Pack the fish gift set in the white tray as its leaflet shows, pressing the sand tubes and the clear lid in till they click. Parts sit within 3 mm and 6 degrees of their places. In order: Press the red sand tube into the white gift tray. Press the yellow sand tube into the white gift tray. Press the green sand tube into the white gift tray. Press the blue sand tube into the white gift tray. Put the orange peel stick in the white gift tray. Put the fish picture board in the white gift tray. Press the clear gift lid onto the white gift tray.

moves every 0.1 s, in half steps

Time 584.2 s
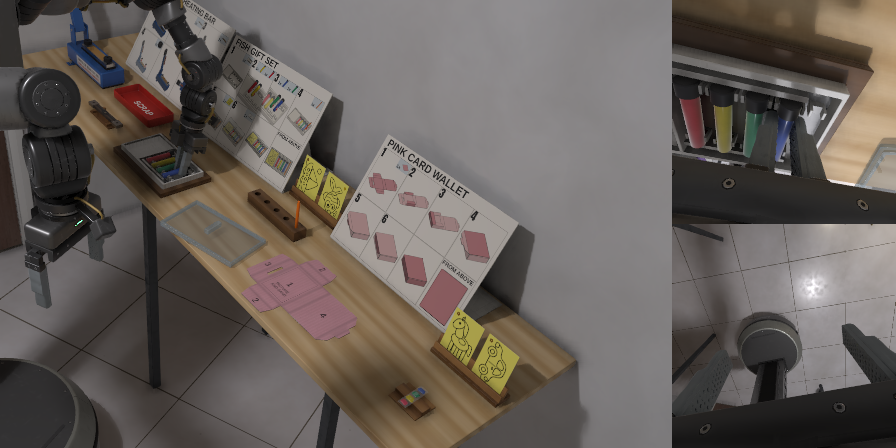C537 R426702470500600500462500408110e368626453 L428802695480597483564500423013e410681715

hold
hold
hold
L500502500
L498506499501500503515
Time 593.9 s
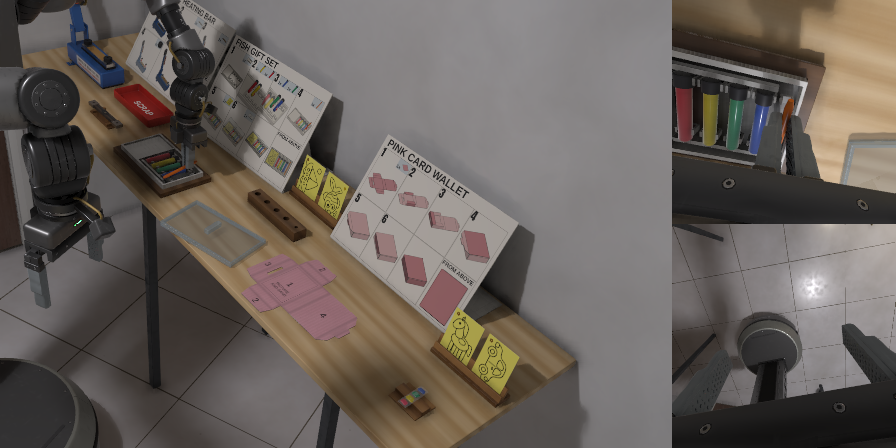C537 R426702470500600500462500408110e368626453 L434795692499600499564500423006e406676718

hold
hold
hold
L500504500
L499508502
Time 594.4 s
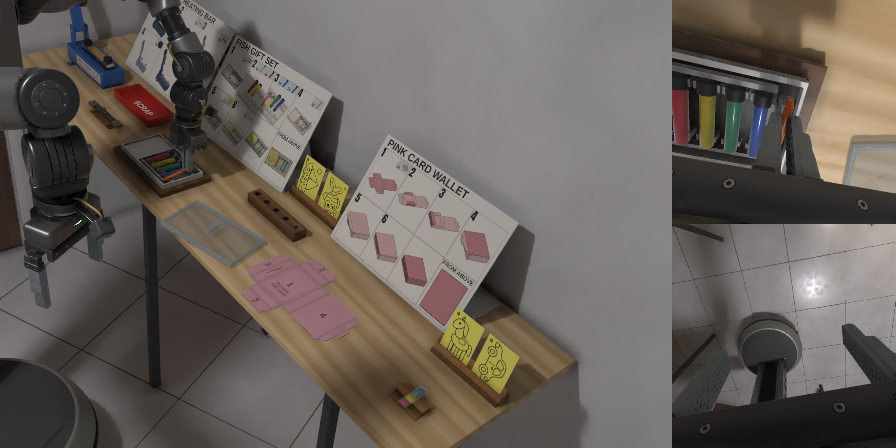C537 R426702470500600500462500408110e368626453 L434796692499600499564500423006e407677718

L499512502
L500512500
L500510500
L500508500500500500515
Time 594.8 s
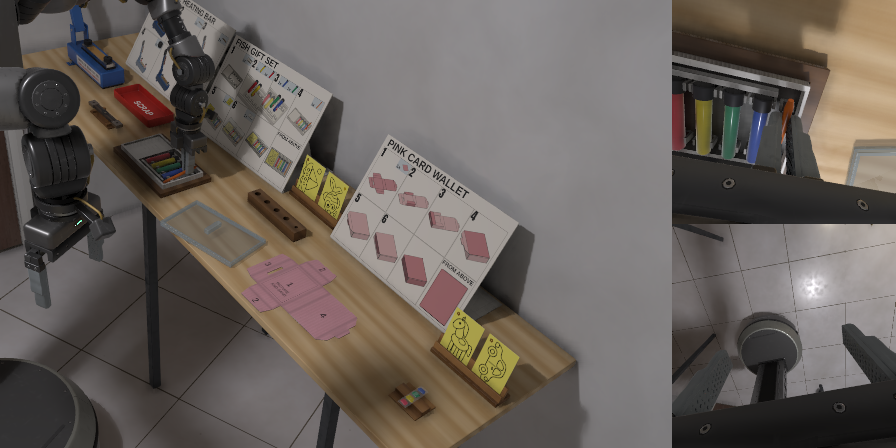C537 R426702470500600500462500408110e368626453 L434799692499600499564500423006e408678717

L500504500500500500505
hold
hold
hold
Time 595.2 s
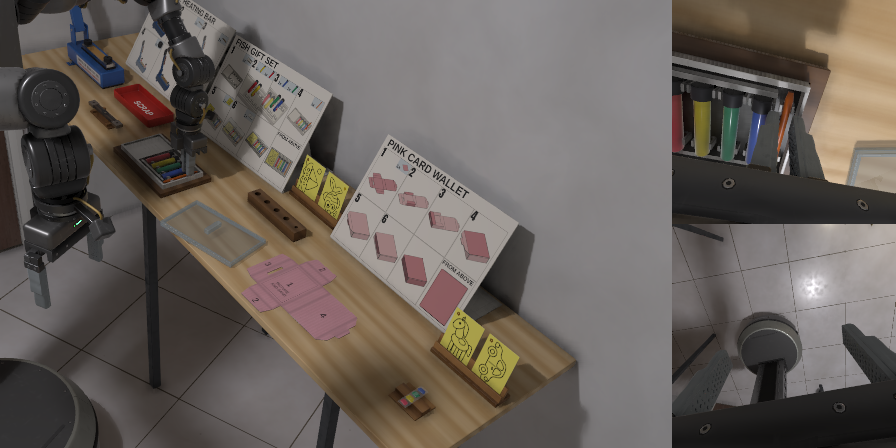C537 R426702470500600500462500408110e368626453 L434799692499600499564500423011e408679717

hold
hold
L498484499
L501470498501500498540
L508464498502500497540
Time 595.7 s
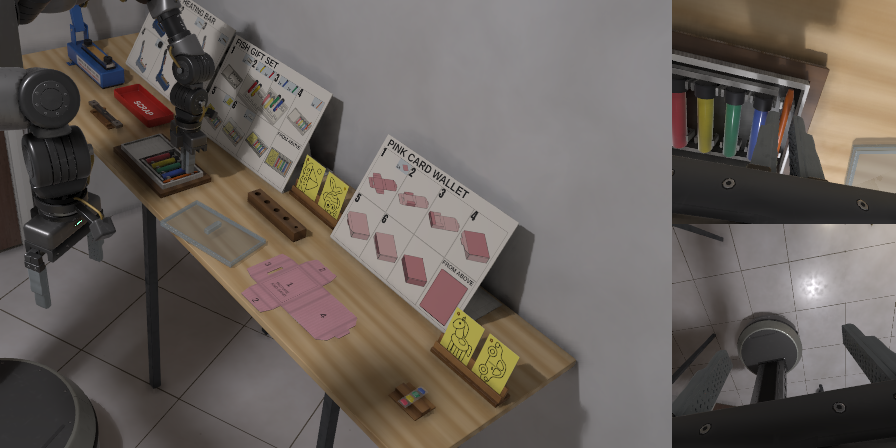C537 R426702470500600500462500408110e368626453 L434797692499600499564500423011e407677718

L520470494504500493540
L542478489510502487540
L566484484514506481540
L590486480518508476540e534512476
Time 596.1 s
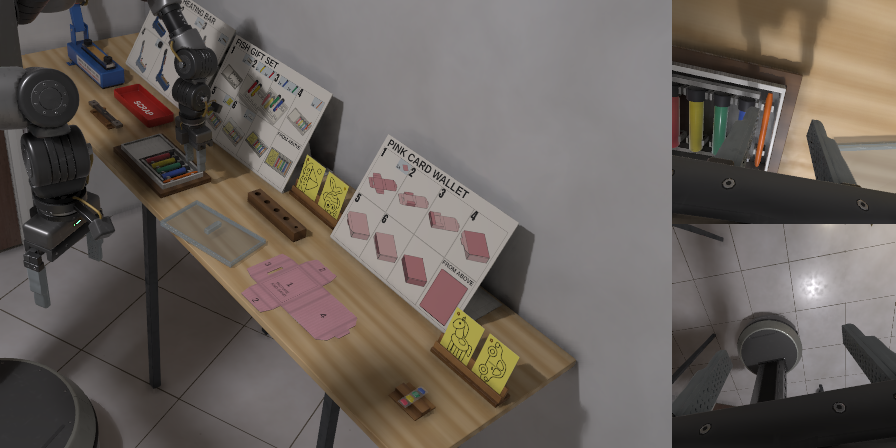C537 R426702470500600500462500408110e368626453 L441792690507600505563499422056e408676717

L603484479521508470529
L610482474523506467500
L607482475524506465500
L607480475524506465500
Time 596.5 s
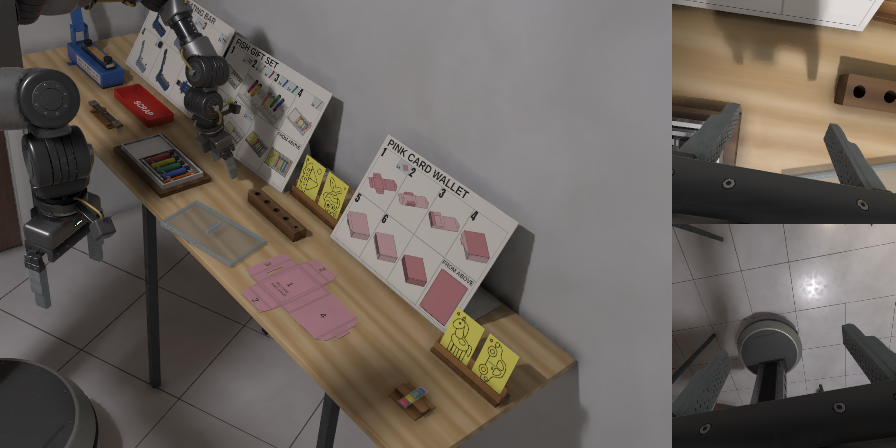C537 R426702470500600500462500408110e368626453 L462789686528594518559498419085e416680711

L607478472524504465500
L606480469524502465500e549528448
L607482465524500465500e552530438
L605484464526498466500
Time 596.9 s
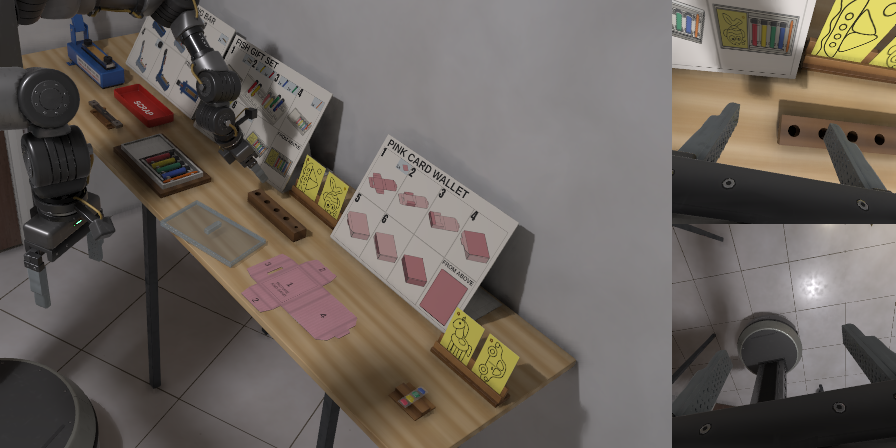C537 R426702470500600500462500408110e368626453 L483785680549582531557498418085e425685701

L600482461526496466500
L598482460526494466500
L596482459524492468500
L596484459526490469500
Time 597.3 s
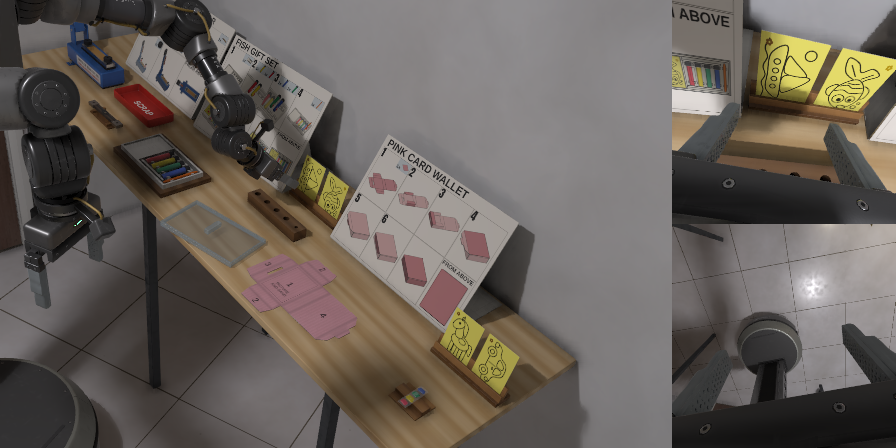C537 R426702470500600500462500408110e368626453 L503781672563563545559499419085e434693686

L595488457526490469500
L589492459524492473500
L579496464521494478500
L558500475515498483500
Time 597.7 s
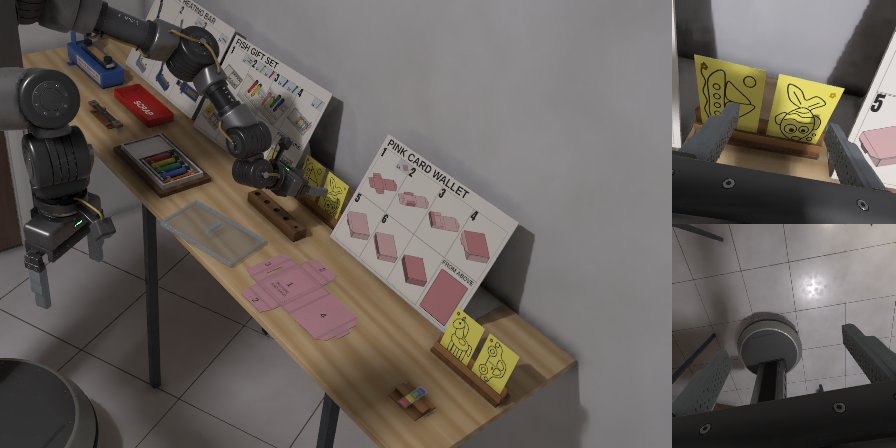C537 R426702469500600500462500408110e368626453 L520779664569543558564500423085e441701664

L539502482509500489500
L520502494
hold
hold
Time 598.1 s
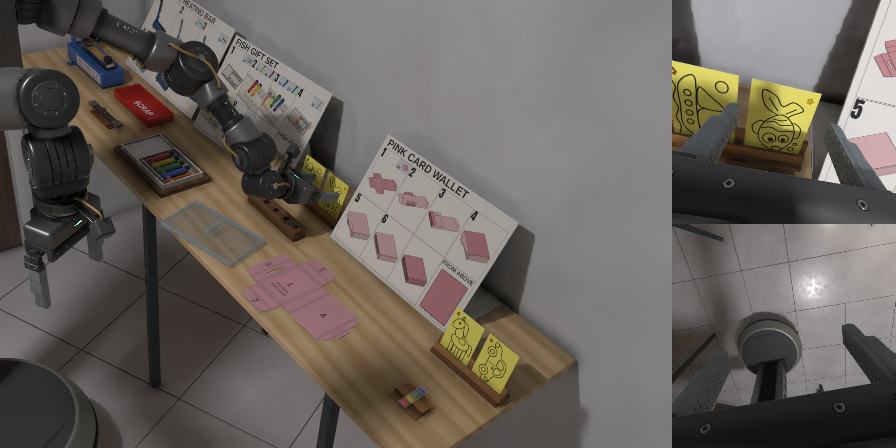C537 R426702470500600500462500408110e368626453 L526780662571537560564500423085e441704655

hold
hold
hold
L507506507
L517512518
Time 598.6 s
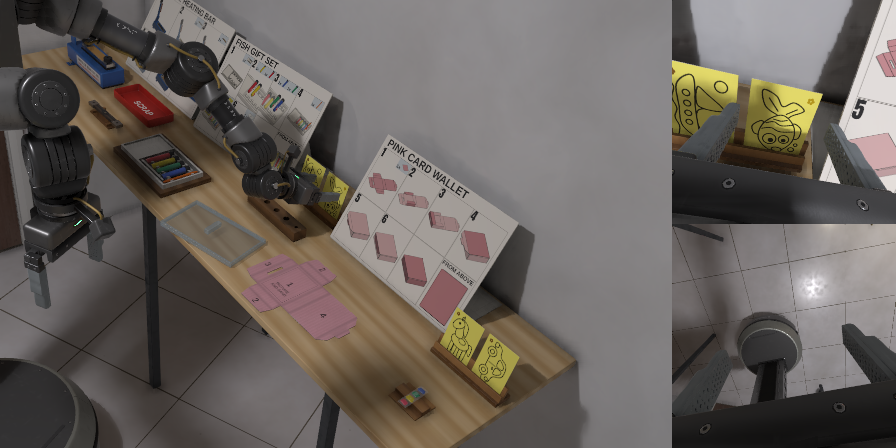C537 R426702470500600500462500408110e368626453 L527780663571537559564500423085e441704655

L527516524
L534518526
L531514522
L523510516501500498500
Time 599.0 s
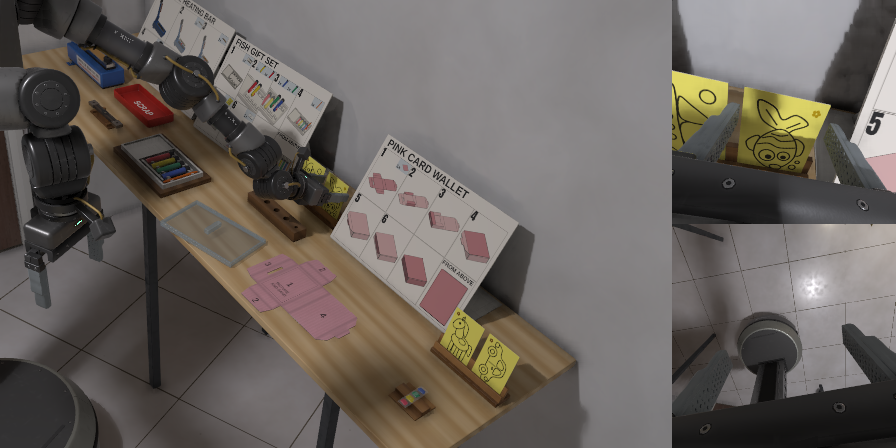C537 R426702470500600500462500408110e368626453 L533783668571537560564500423085e440709648

hold
hold
hold
L501500503500500500460
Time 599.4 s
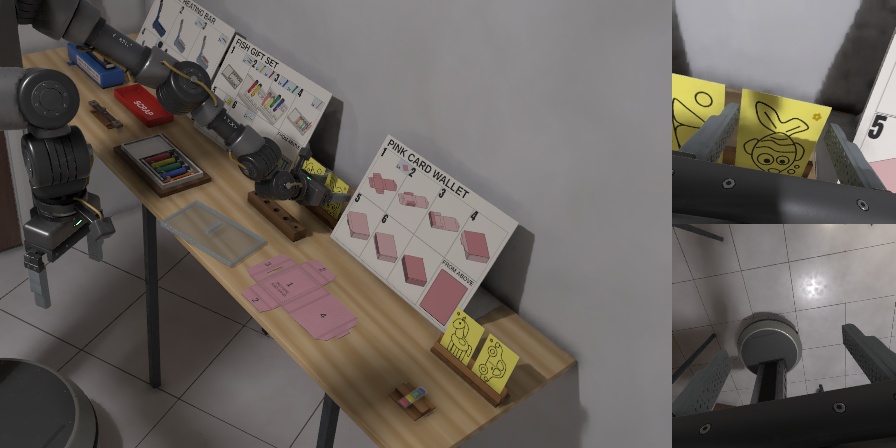C537 R426702470500600500462500408110e368626453 L534784668572536560564500423085e439711645

L502500501500500500460
L500500500500500500460
L499500497500500500460
L498500499500500500490
L498500499500500500490
L498500499500500500490
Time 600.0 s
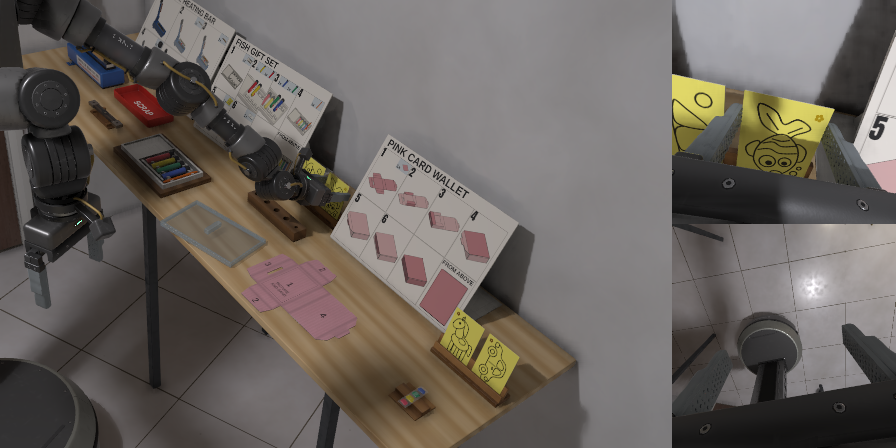C537 R426702470500600500462500408110e368626453 L534784668572536560564500423079e439711645

hold
hold
L500500500
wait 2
L502486501
L506472501
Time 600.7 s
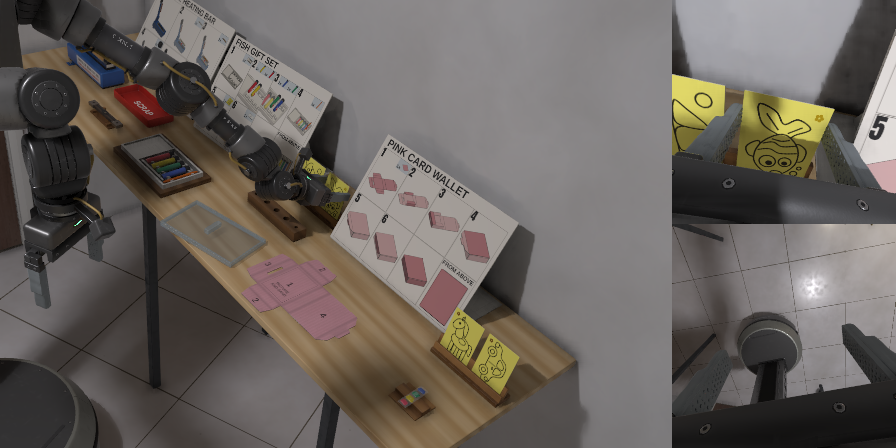C537 R426702470500600500462500408110e368626453 L534783668572536560564500423079e439711645

L503460502
L494466499
L476474490
L459484479499500502500e509468543
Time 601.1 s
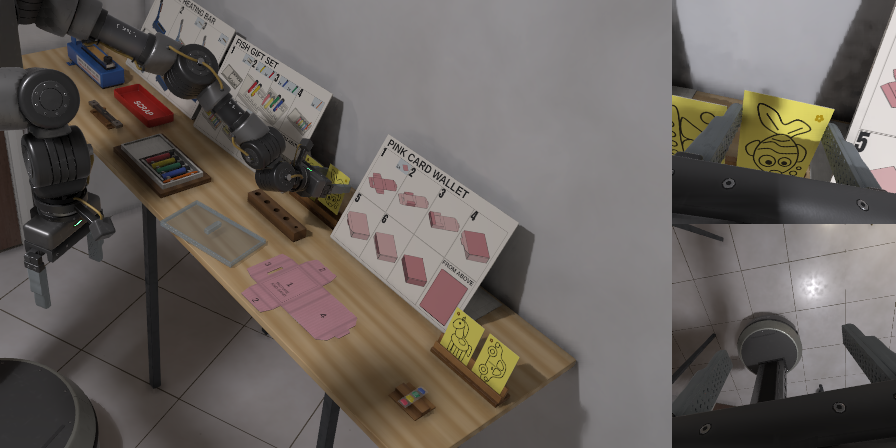C537 R426702470500600500462500408110e368626453 L533777668572536560564500423079e442703653

L445492478498500503500
L439496488495500504500
L427504511489500510500
L415510534485500517500
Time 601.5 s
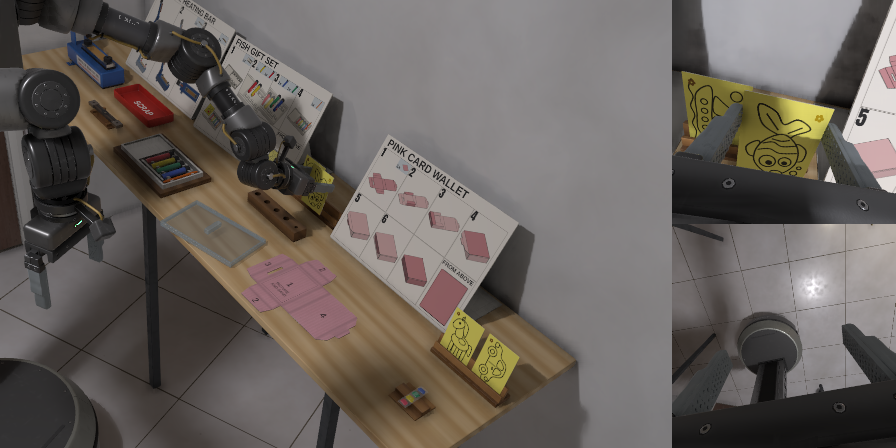C537 R426702469500600500462500408110e368626453 L521776665571541558564499423079e441699665

L405516554482500522500
L401518565478502524500
L398518569477502526500
L398516566477502526500
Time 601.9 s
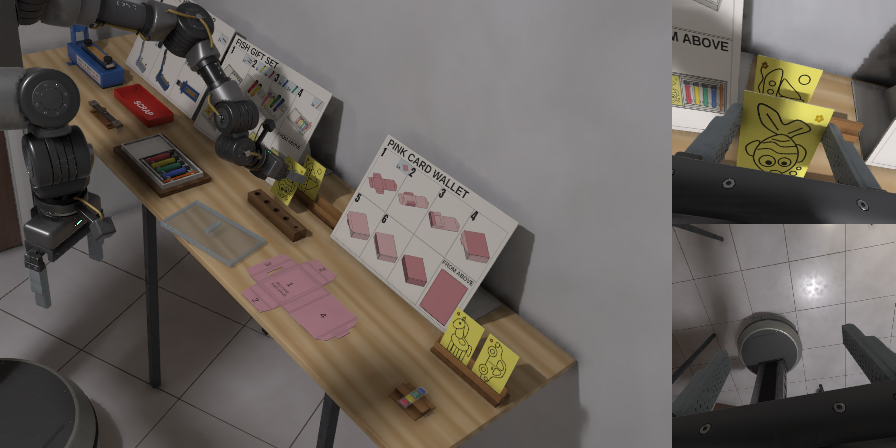C537 R426702470500600500462500408110e368626453 L502779677564558550563499422079e433693687

L397516563477502526500
L393518566477502526500e441450588
L392516565477502526500e437448583
L393516563477502526500
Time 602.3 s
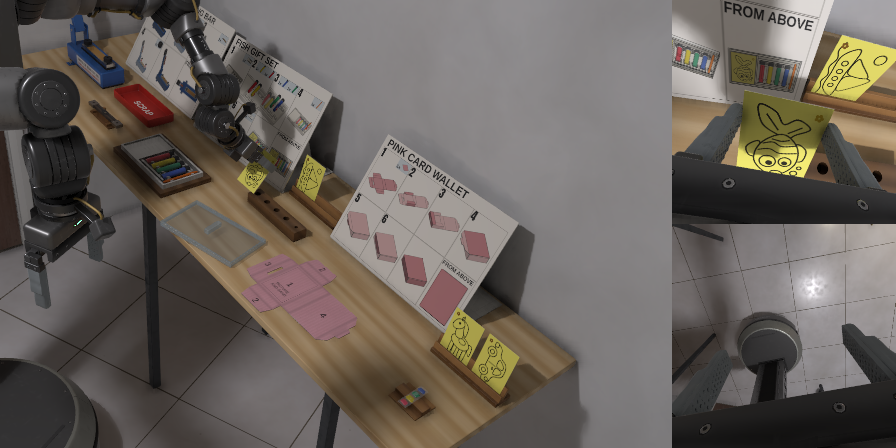C537 R426702470500600500462500408110e368626453 L482782689553575539562497421079e422684704

L392518560479502527500
L393520558479500527500
L394518557480500525500
L394514557482500524500
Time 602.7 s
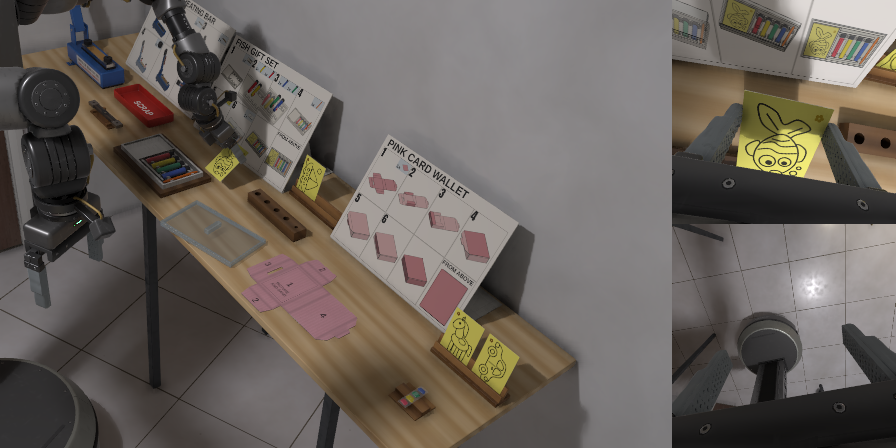C537 R426702470500600500462500408110e368626453 L462785700540587528562497422079e409676717

L389512554482500524500
L387512550482500524500
L385512549482500524500
L387512550482498524500
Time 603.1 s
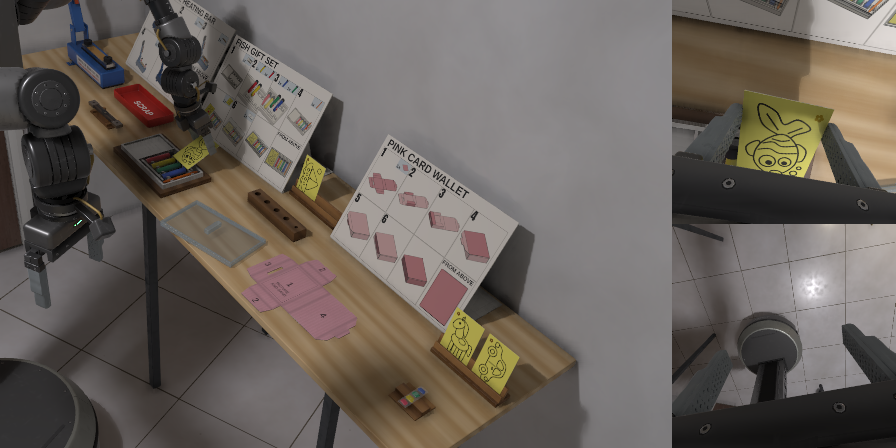C537 R426702470500600500462500408110e368626453 L440788710525595517562498422079e398668724

L388512551482498524500
L390510552484498523500
L396510551485500521500
L405512547486500519500
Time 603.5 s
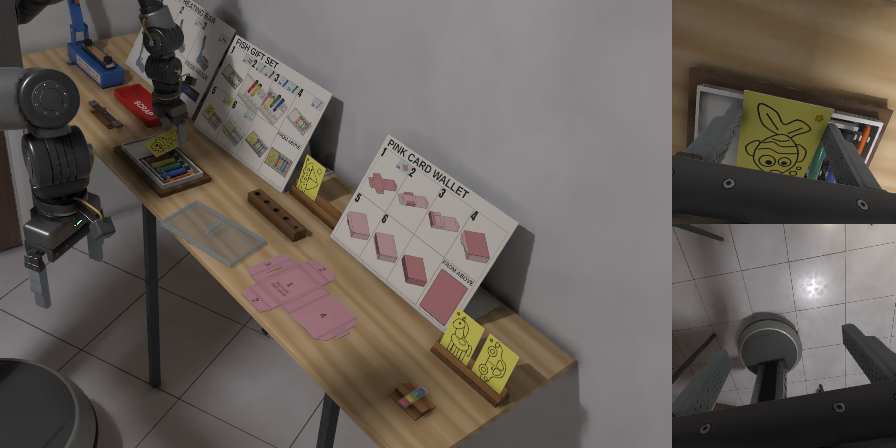C537 R426702470500600500462500408110e368626453 L419790720510599507563499423079e391662727

L427518535488500516500
L450522521493498512500
L473528509
L492528502
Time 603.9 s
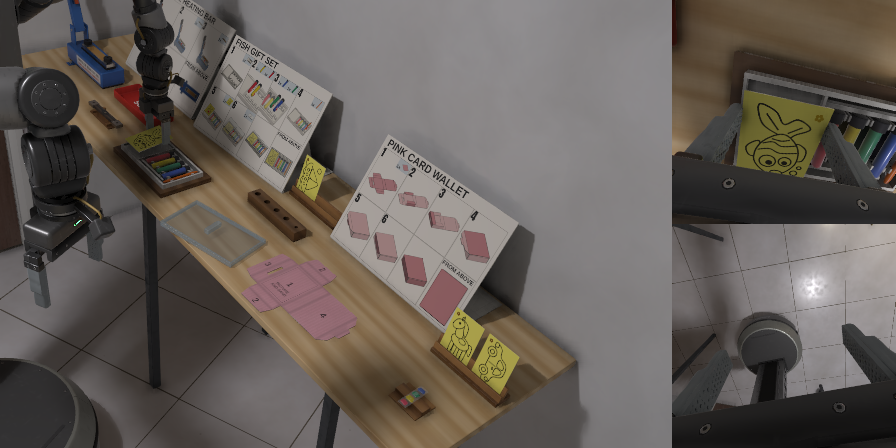C537 R426702470500600500462500408110e368626453 L408794725501600501564500423079e391663726

L500520500
hold
L500500500
hold
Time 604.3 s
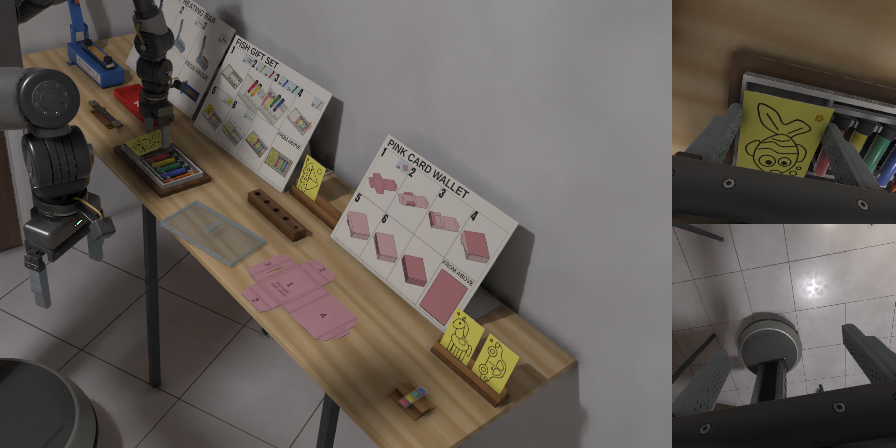C537 R426702470500600500462500408110e368626453 L407797725501600501564500423079e393666726

hold
L500504500499500502500
L498508499
L497512501499500502500
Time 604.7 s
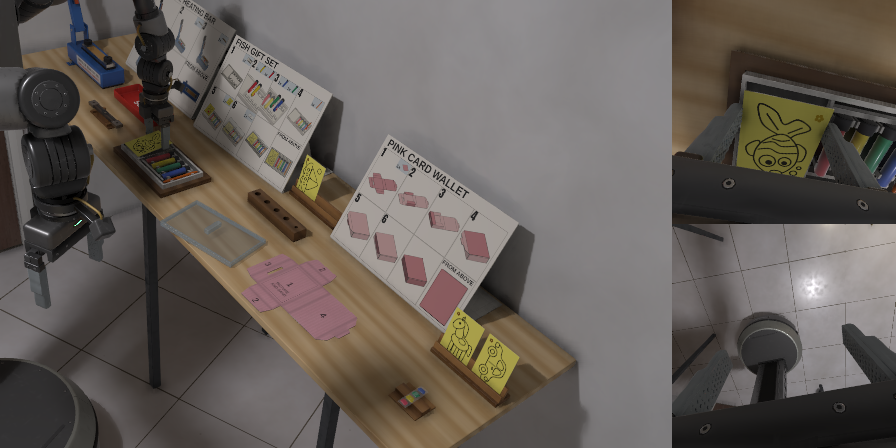C537 R426702470500600500462500408110e368626453 L407798725500600501564500423079e393666726

L499510502
L500508500
L498506499500500500514
L498504499500500500508
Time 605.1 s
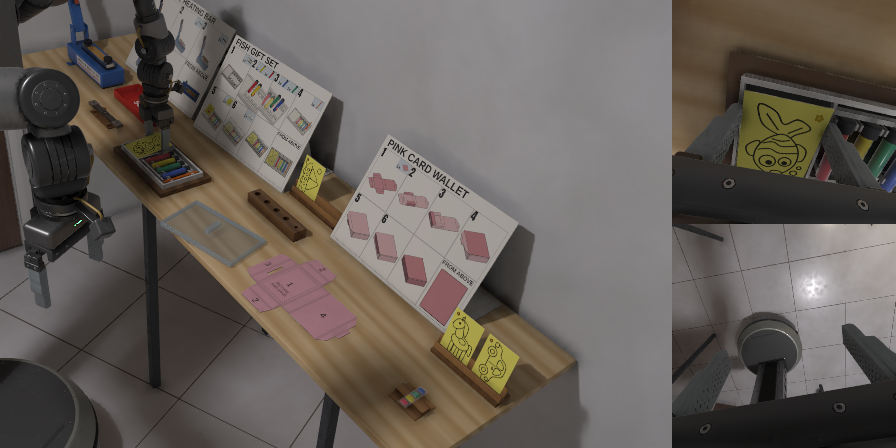C537 R426702470500600500462500408110e368626453 L407799725500600500564500423079e394668725

hold
hold
hold
hold
L500484500
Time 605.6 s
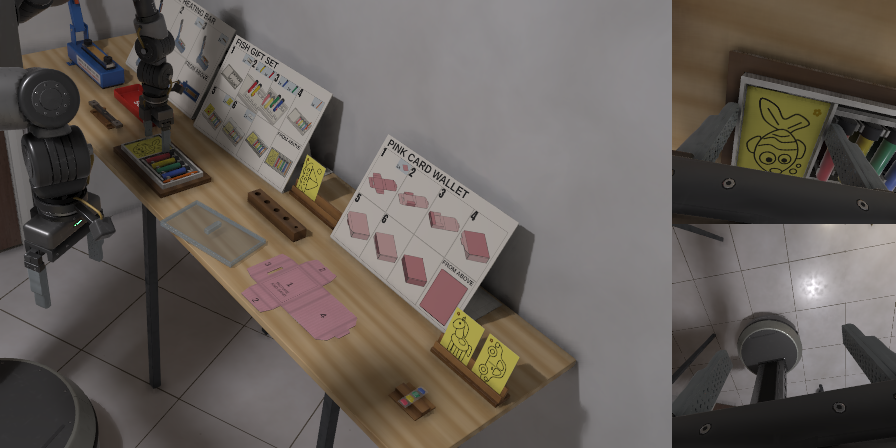C537 R426702470500600500462500408110e368626453 L407799725500600500564500423087e394668725

L500472500500500500460
L504466493498500499460
L511470483498500499460
L523478460498498499460
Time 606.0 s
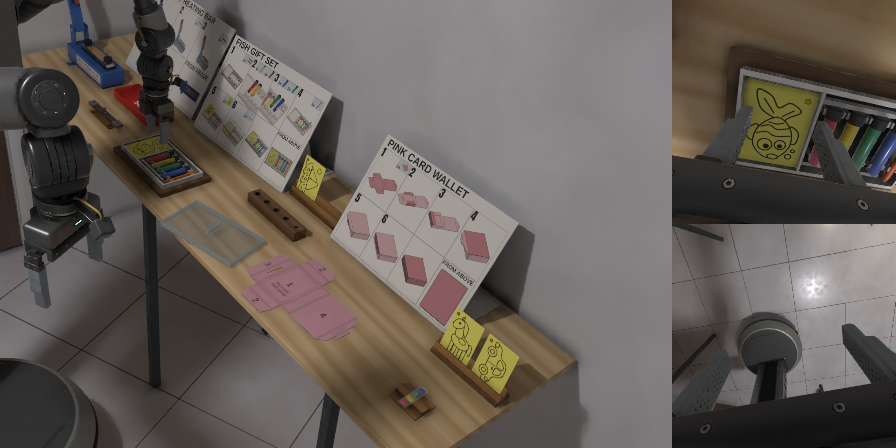C537 R426702470500600500462500408110e368626453 L408794724501600500564499423061e392663726

L534484441498494499500
L549486417496492500500
L556486405497492498500
L558486395497492498500
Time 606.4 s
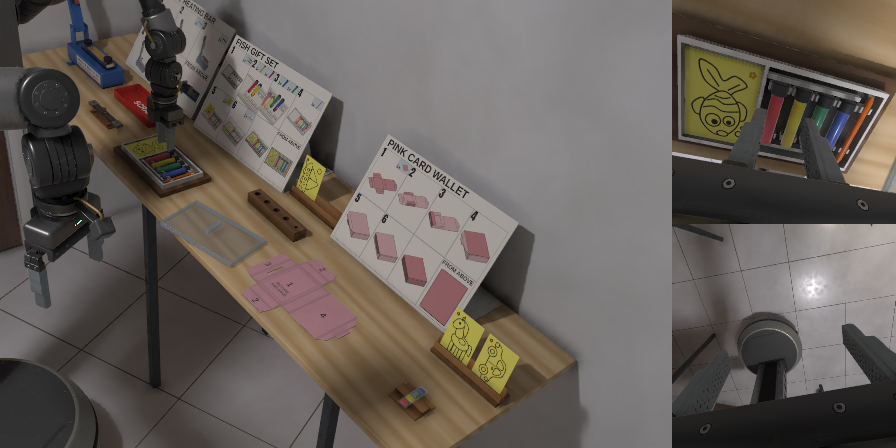C537 R426702470500600500462500408110e368626453 L418791707502600498568497427035e393664726

L556488394497492498500
L555490395498492499500
L556492398499492497500
L559496398499492497500e558538468
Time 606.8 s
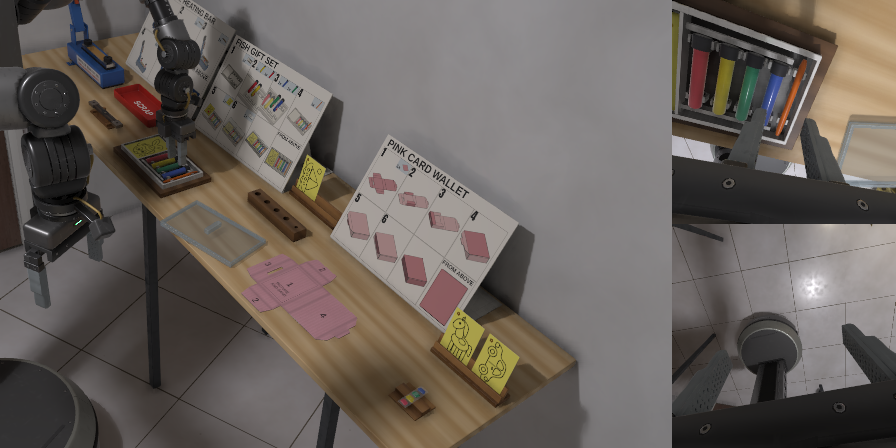C537 R426702470500600500462500408110e368626453 L429789687504600497572495430035e401670722

L559498400501492498500
L560500399503492499500
L554502397504492500500
L554506397504492500500
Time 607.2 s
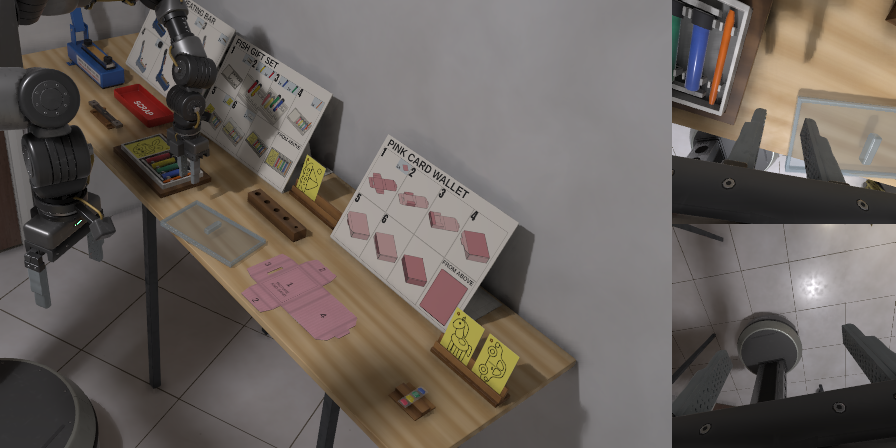C537 R426702470500600500462500408110e368626453 L440789667504600499575496434035e414679713

L557508397506492499500
L559510398506492499500
L555510400507492500500e576532404
L550510411506492501500
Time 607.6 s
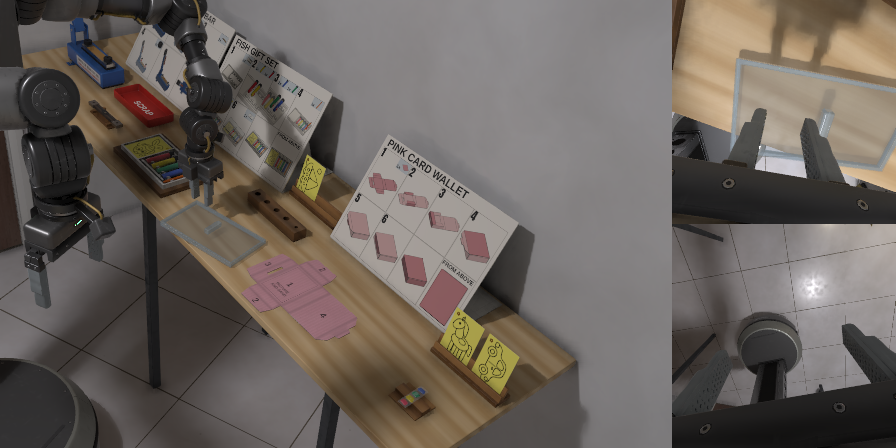C537 R426702470500600500462500408110e368626453 L450791650505600502579498438035e429687696

L546510422506492501500
L534508446
L523504463503498499500
L511502483
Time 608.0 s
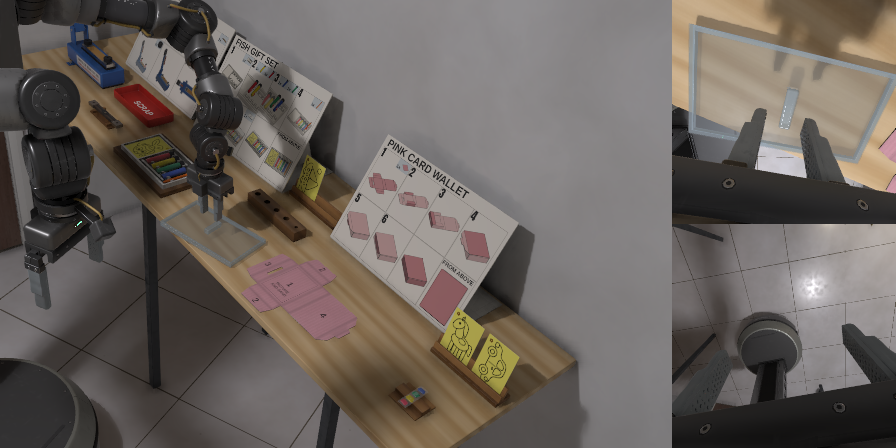C537 R426702469500600500462500408110e368626453 L457792638504600505581500441035e437690683

hold
hold
hold
L500500500
L500506500
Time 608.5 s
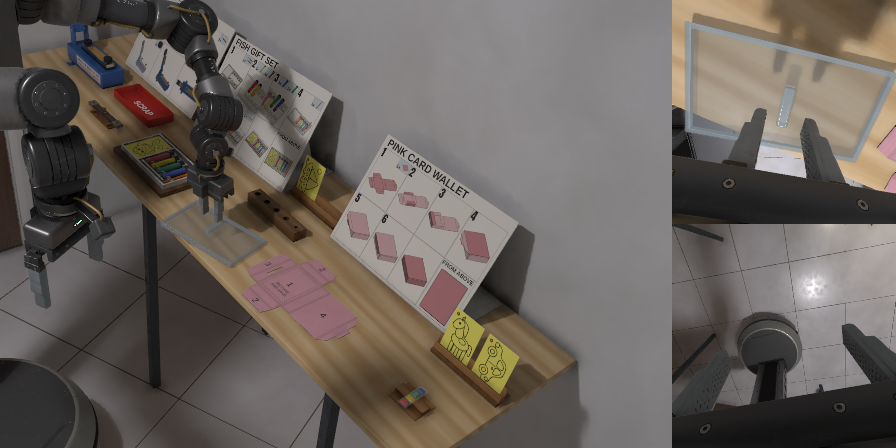C537 R426702470500600500462500408110e368626453 L457792637504600506581500441035e437690681

L502518501
L502532501
L502542501
L500542500
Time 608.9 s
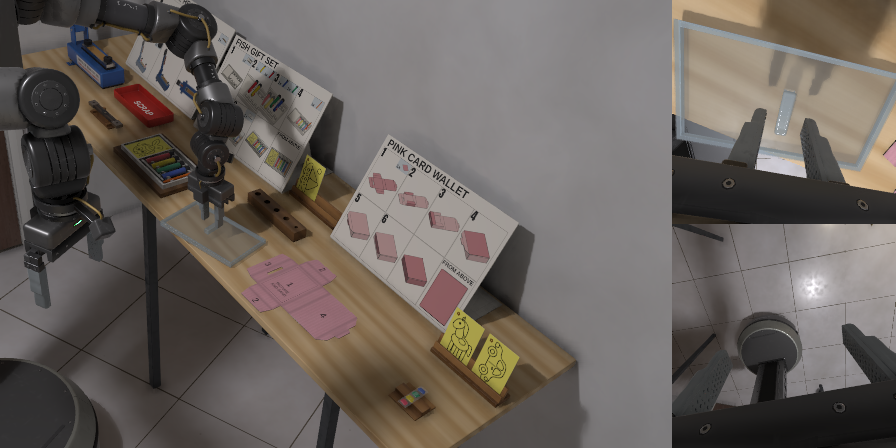C537 R426702470500600500462500408110e368626453 L458798637504600506581500441035e437694680

L502534501
L502522501
hold
hold
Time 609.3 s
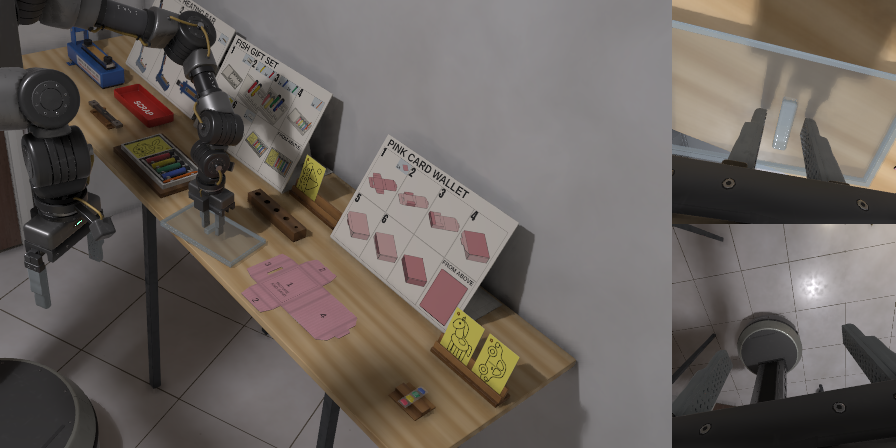C537 R426702470500600500462500408110e368626453 L458803637504600506581500441035e437696678

hold
L500500500500498500464
hold
hold
hold
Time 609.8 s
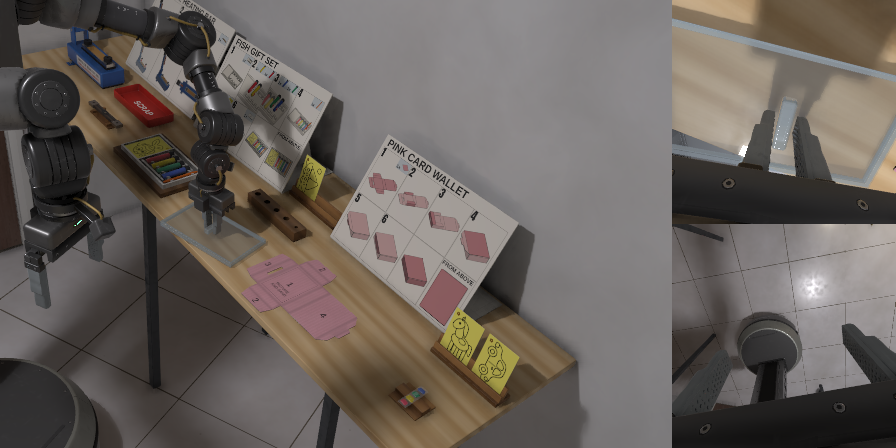C537 R426702470500600500462500408110e368626453 L458803637504600506581500442014e437696678

hold
hold
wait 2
L500484500
L500468500
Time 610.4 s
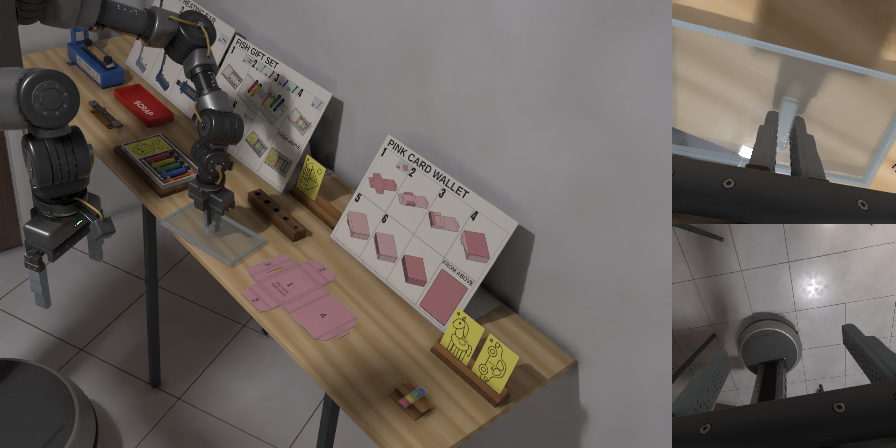C537 R426702470500600500462500408110e368626453 L458801637504600506581500442013e437696679

L499448502
L495440504
L489446514500502500500
L480460528498504499500e487468539
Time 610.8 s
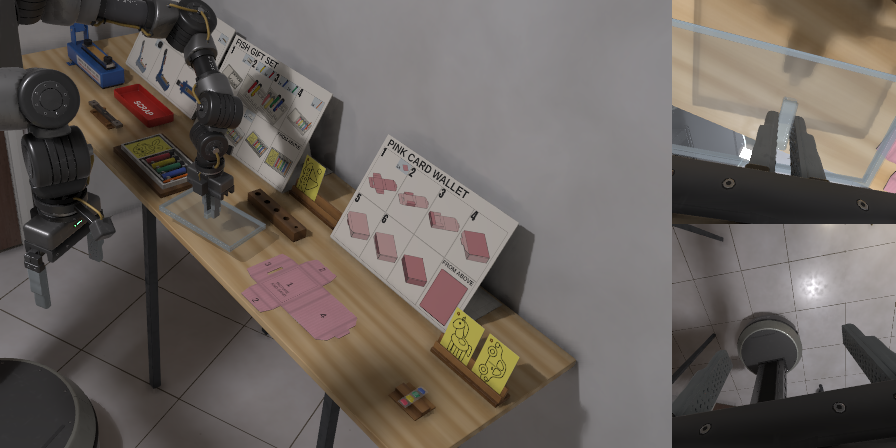C537 R426702469500600500462500408110e368626453 L457791639504600506581500441013e437690683

L466478552497506498500
L454490570496508500500
L445498586496508500500
L440500592496508500500
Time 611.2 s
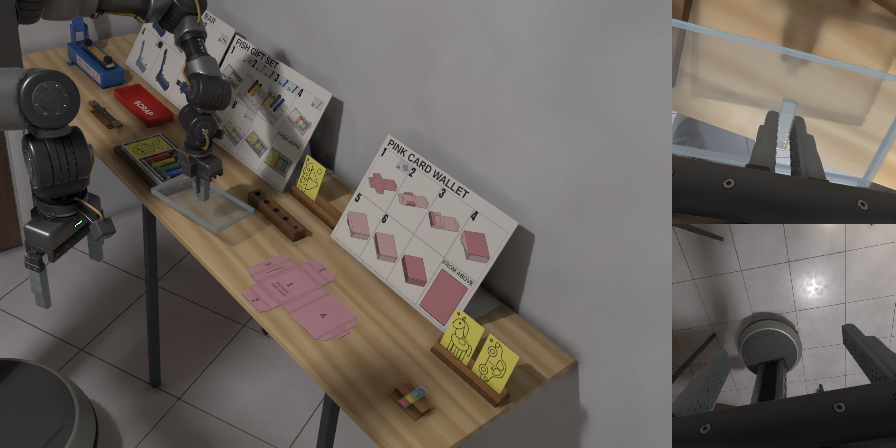C537 R426702470500600500462500408110e368626453 L449789650505600503578498437013e429685697

L435500596496510500500
L433500600496510500500
L435500601498510499500
L438500600500510500500
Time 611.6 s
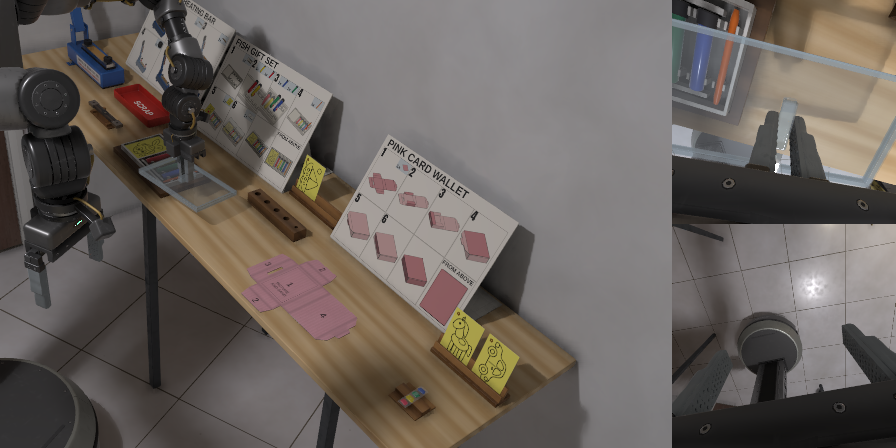C537 R426702470500600500462500408110e368626453 L435789672506600500573496432013e414679713

L436498599500510500500
L433496600502510501500
L433496600504510500500
L435498596504510500500
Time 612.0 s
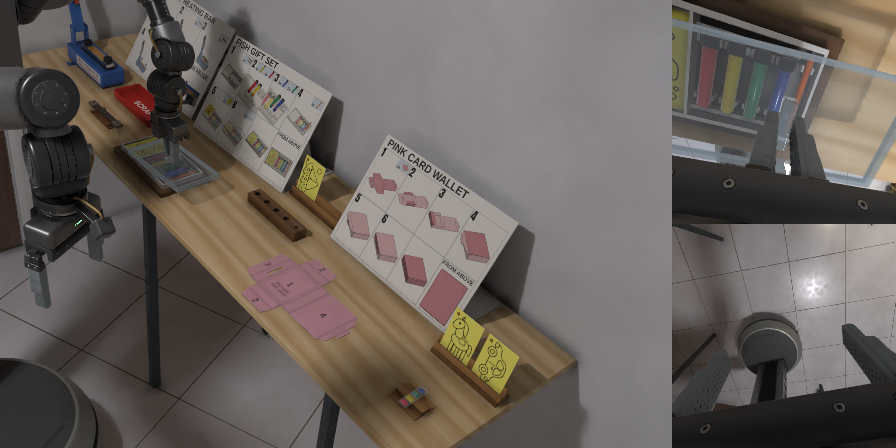C537 R426702470500600500462500408110e368626453 L423789692506600502568498427013e400670722

L441500591504508500500
L450500580504506500500
L464508558504506500500
L475516536
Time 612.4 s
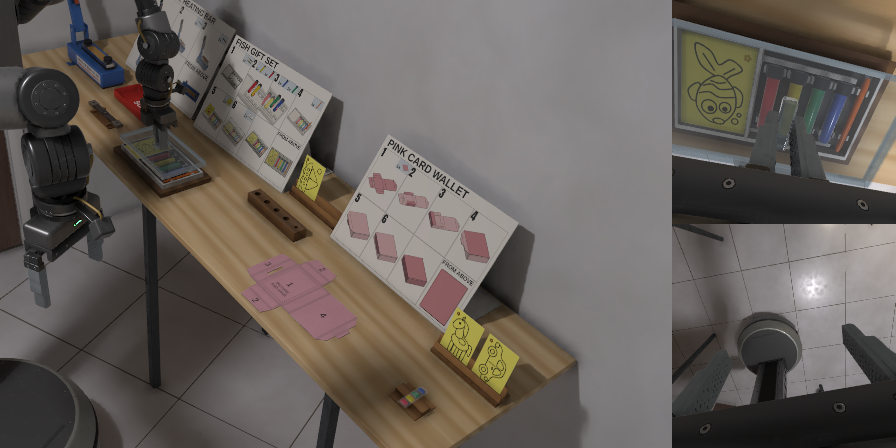C537 R426702470500600500462500408110e368626453 L414789705505600504565499424013e393664726

L488524516
L494524506
L500516500
L500506500
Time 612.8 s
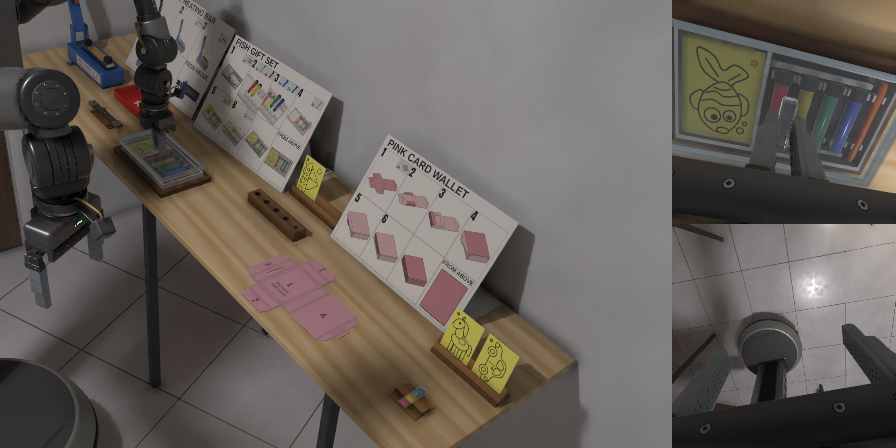C537 R426702470500600500462500408110e368626453 L413794707505600504565500424013e394666725

hold
hold
L500502500
L502506501
L503510502502502501500
